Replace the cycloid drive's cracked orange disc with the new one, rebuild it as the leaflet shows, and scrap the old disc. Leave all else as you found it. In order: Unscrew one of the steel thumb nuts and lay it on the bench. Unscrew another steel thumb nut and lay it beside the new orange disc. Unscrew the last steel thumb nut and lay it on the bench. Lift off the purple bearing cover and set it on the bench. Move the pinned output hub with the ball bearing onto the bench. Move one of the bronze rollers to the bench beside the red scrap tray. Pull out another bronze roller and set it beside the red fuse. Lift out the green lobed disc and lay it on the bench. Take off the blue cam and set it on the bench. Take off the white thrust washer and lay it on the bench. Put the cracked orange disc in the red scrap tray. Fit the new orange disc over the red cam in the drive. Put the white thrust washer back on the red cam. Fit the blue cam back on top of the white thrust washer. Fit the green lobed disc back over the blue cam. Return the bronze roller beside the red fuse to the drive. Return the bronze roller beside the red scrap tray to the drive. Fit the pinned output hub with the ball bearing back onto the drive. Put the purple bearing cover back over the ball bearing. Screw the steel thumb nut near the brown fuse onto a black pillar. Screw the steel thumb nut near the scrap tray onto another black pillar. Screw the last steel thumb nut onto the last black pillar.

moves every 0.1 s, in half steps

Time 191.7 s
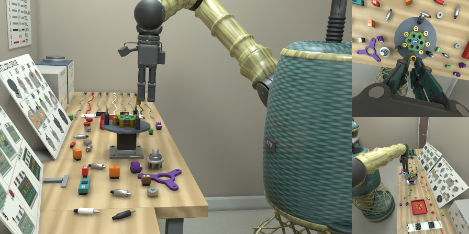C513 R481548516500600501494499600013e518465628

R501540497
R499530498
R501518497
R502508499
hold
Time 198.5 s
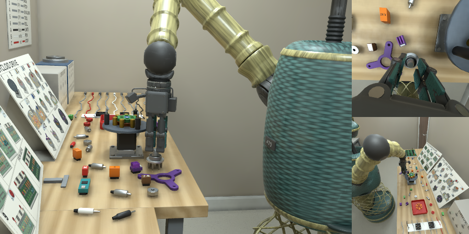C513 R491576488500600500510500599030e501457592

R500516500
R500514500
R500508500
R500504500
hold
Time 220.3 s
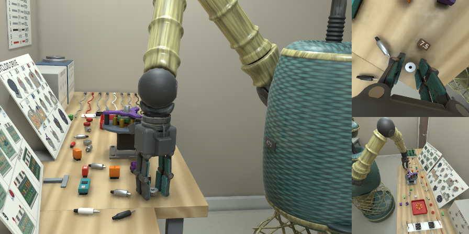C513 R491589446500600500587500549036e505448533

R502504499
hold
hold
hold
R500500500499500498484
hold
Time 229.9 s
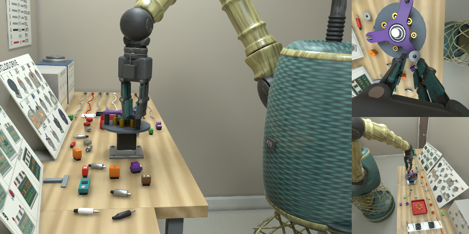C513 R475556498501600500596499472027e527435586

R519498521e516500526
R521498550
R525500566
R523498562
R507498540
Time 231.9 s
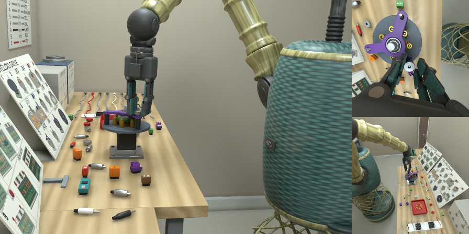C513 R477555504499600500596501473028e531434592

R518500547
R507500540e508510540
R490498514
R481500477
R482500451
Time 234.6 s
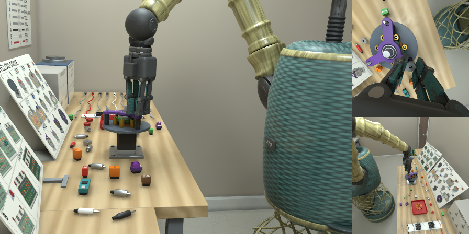C513 R476555504500600500582500442022e535430586

R500500500500502500514
hold
hold
hold
R499498498
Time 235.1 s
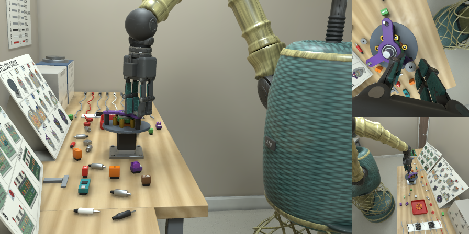C513 R476555505500600500581500441036e535430586

R499492498
R500482500
R500466504500498500500
R496454512500496500500
R490462529500490500500
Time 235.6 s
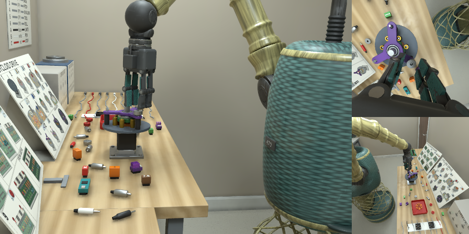C513 R476549506500600500582500443036e538430589

R483478551502484499500
R474492574502478499500e501528577
R467498589500472500500e498540592
R465502601500468500500e501546598
R466506603503468501500e504550595
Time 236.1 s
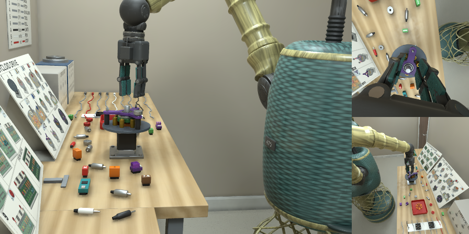C513 R469546526500600499593499462036e539438611

R464518603503468501500
R464534603503468501500
R464554603502468499500
R464572599502468499500e485570574
R466588592503470501500e480572567
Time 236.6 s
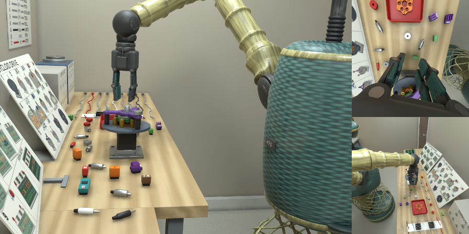C513 R459557554501600499600499492036e538456634

R471594581503474501500e481564552
R479592559503482501500e478550534
R487582535503488501500e477536517
R495566515
R497546503501498502500
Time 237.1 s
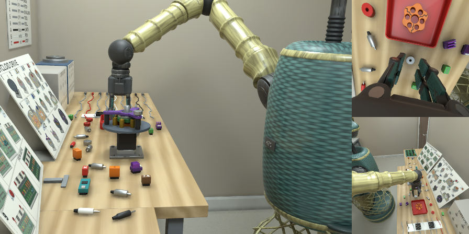C513 R455580568501600500600499507036e532468642

R500526500
R502510499
hold
R499500498
hold
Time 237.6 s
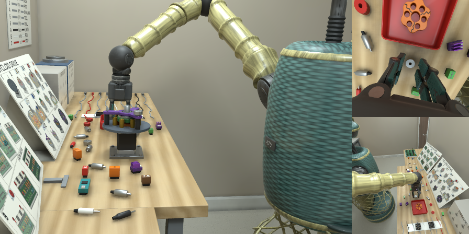C513 R455584568500600500600500507036e531469642

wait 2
R502500499
R502502499
R499506498
R499512498
R499516498
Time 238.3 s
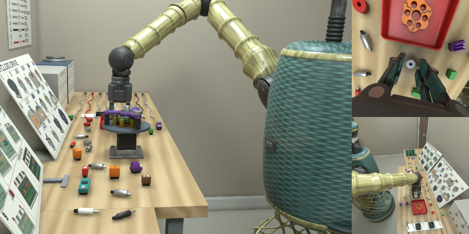C513 R454585568500600500600500507036e530469642

R502516499
R502514499
R499512498
R499508498
R500504500
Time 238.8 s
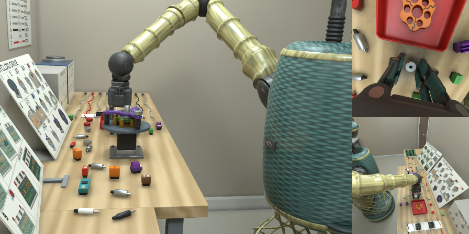C513 R454589568500600500600500507036e528470641

hold
hold
hold
R501500497500500500484
Re498506505
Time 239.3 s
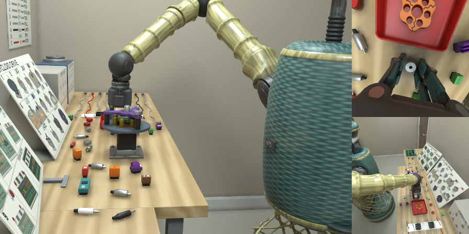C513 R455589568500600500600500507031e528470641

hold
hold
hold
hold
hold
R500494500
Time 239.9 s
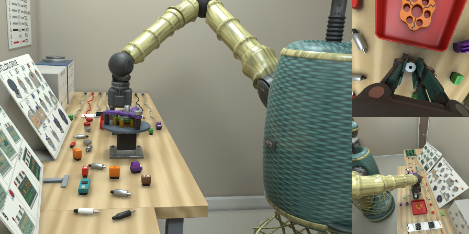C513 R455589568500600500600500507022e528471642

R501484497500498500500
R504458492500490500500
R510434481500476500500
R521408458500444500500e524490508
R530394437502416499500e517494506
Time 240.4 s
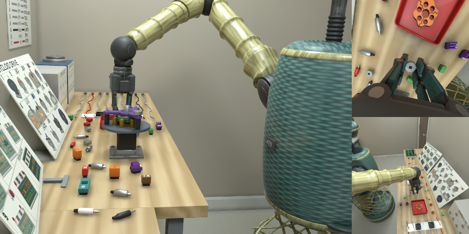C513 R457572561500600499593500537022e533468643

R536388425502400499500e508492499
R539392421502392499500e499492492
R540404419502388499500e491492486
R540424419501388497500e480494480
R538454419501390497500e467500476
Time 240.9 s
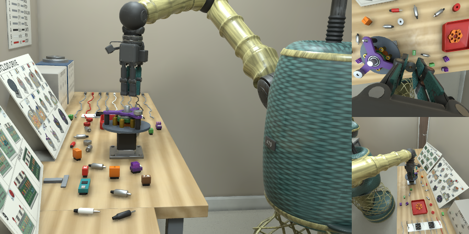C513 R467549542500600500528500596022e532466640

R534482425501398497500e461504476
R526510443499424498500
R516526464499452498500
R508528482499476498500
R502520493498492501500
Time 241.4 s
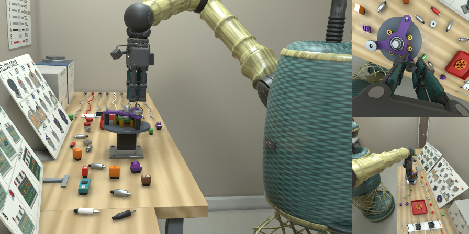C513 R472551529500600501467499595022e524467635

hold
hold
hold
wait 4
R502500499
R502502499
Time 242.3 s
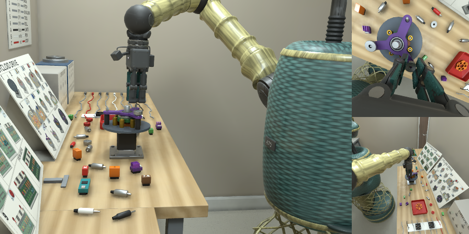C513 R472551529500600500467500594022e524467635

R502506499
R500508500
R500510500
R502510499
R501508497
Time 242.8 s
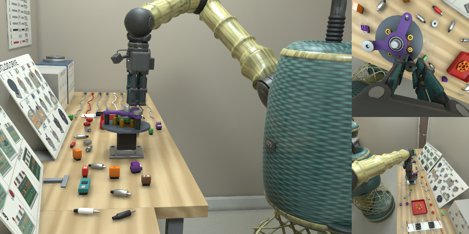C513 R473554530500600500467500594022e523468635

R499508498
R500508500
R500506500
hold
hold
R499504498499546498500
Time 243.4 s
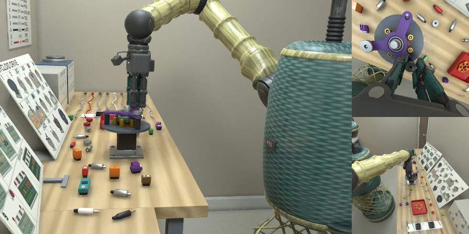C513 R473555530500600500467500594022e523468635

R499504498499592498500e516464479
R499504498500610500500
R500504500498610501500
R500504500498614501500e529446463
R500504500500614500500
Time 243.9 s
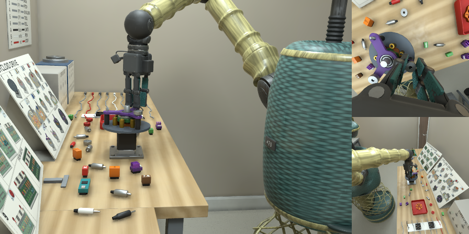C513 R472555530500600499559501581022e529456628

R500502500500578500500
hold
R500502500500506500500
hold
R500500500
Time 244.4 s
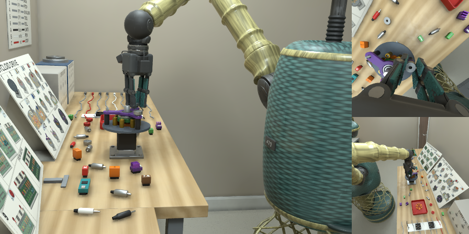C513 R472555530500600499583500556022e532450623

hold
hold
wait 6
R500500500500500500504
R500502500
hold
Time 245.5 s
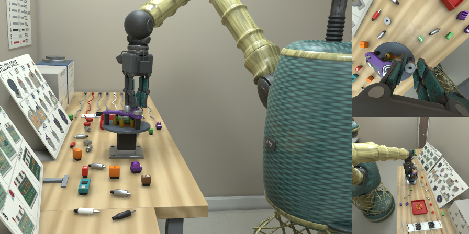C513 R472556530500600499583500556026e532450623

hold
R499500498
R497500497
R501500485
R516500464
R526498456
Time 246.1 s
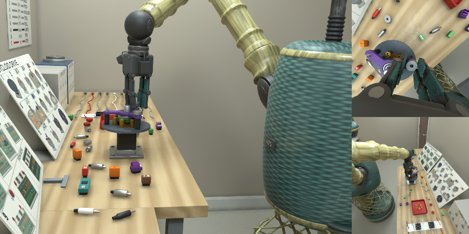C513 R473556528500600500583500556027e531448620

R523498476
R508498510
R487500539500500500500
R471500554
R469500559e506528545
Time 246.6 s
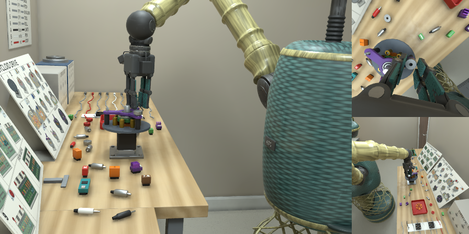C513 R473556530500600500583500556027e533449623

R470498545
R475500520
R491500488
R513498461
R530498444
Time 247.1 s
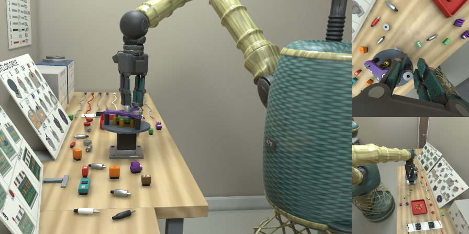C513 R469556534501600500583499556028e532451624

R534498436
R530498450
R524498478e503496497
R507498508
R487500539
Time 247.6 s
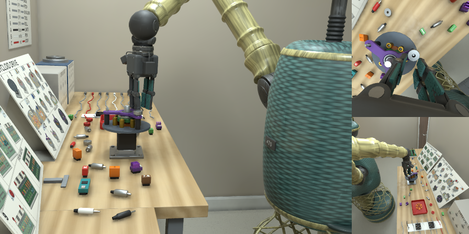C513 R476555524500600500583500556027e532447619

R471500554
R467500559
R470500545
R477500519
R491500488
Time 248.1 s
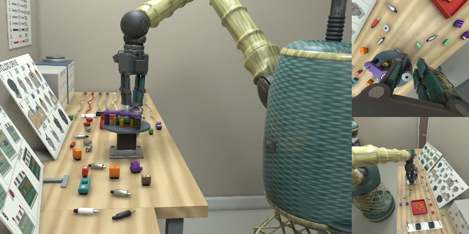C513 R468556535500600499583500556026e533452627

R513498461e488486473
R528498445
R534498438
R530498450
R523498476
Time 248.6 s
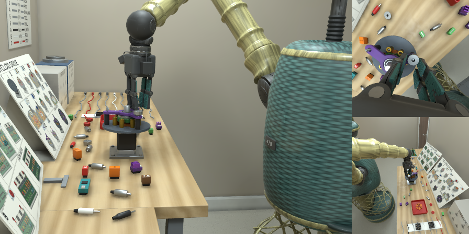C513 R475556525500600501583499556027e531447618

R509498507
R489500538
R471500554
R467500559e509530546
R470498545
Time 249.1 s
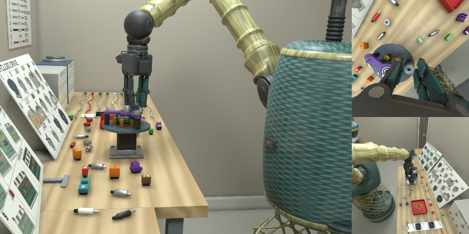C513 R472555531500600499583501556028e533451626

R477498519
R491498488
R513500461
R528500445
R534498438
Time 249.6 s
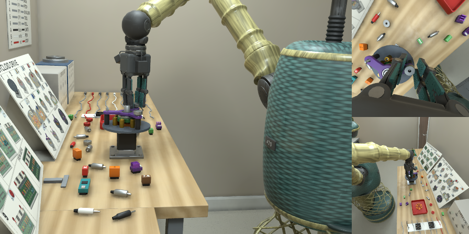C513 R472556530501600501583499556027e532449622

R530498450
R523498476
R509498507e508510522
R488498537
R478500544
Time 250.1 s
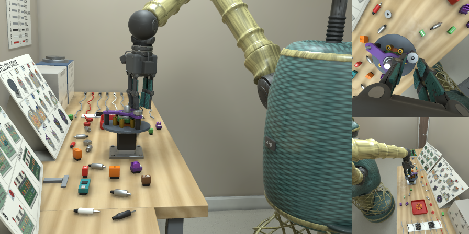C513 R475555527500600500583500557027e532449621

R489500528
hold
hold
hold
R488500526
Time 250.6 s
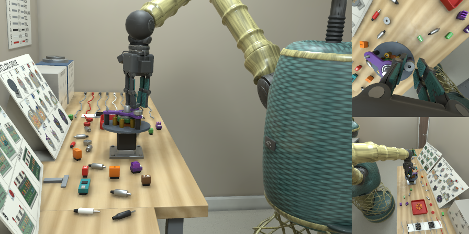C513 R473555530500600499583501556027e533450624

R474500544
R474498533
R484498504
R504500471
R523500453
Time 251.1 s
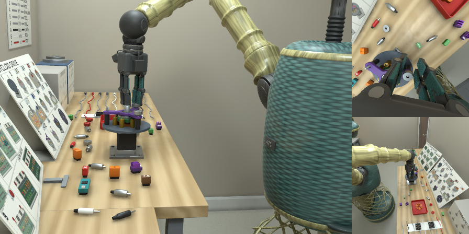C513 R469555534500600500583499556028e533451625

R524498461e496488482
R515498482
hold
hold
R503500501
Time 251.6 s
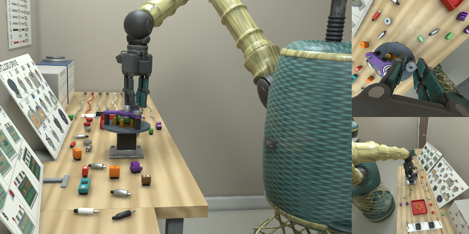C513 R472555529500600500583500556026e532450622

hold
R500500500500500500489
hold
hold
hold
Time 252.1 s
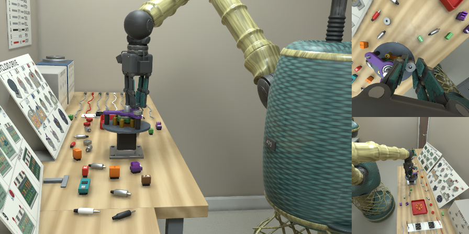C513 R472555530500600500583500556022e532450623

R499498498500502500500
R500498500500520500500
R500498500498538501490
R500498500498548501500
R500498500500546500500
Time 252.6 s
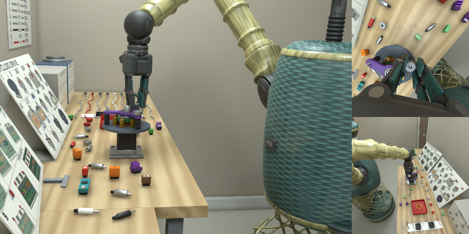C513 R472555530500600500593500537022e534446620

R499498498501530502500
hold
hold
R500498500500506500514
hold
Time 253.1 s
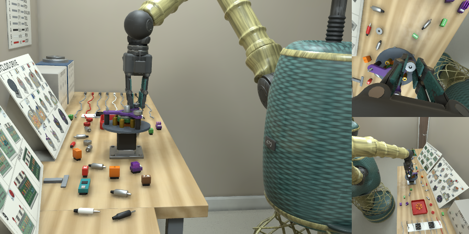C513 R472555530500600500597500526024e536444617

hold
hold
hold
R499492498
R499480498
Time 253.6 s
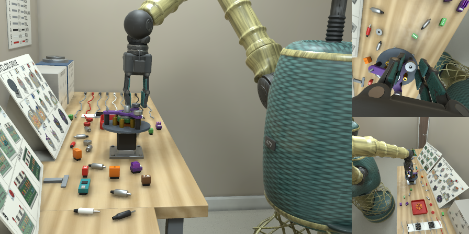C513 R472555530500600500597500524036e536444617

R496464500
R487456500e511502511
R465464503e493506505
R441480503
R418494503
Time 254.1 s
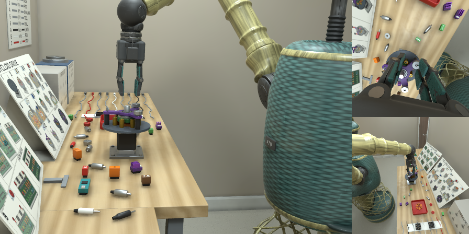C513 R465546530500600500597500524036e536444617

R403502504
R398514506
R400530506e435530475
R416552504
R437572502
